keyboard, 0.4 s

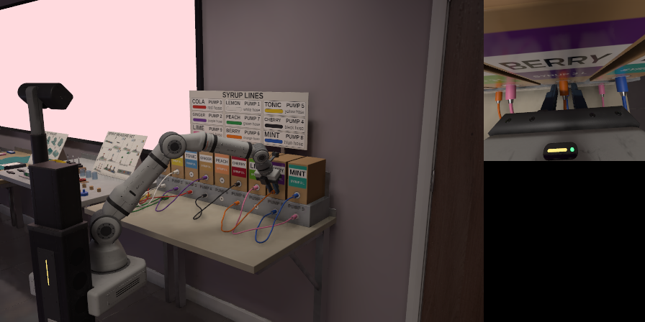R 145 496 1783, 32 85 42, 79 1 -61, 27. Base. Camera 639, 0 20 98, 100 0 0

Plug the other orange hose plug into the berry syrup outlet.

> a6 r17 s14 k1 e1
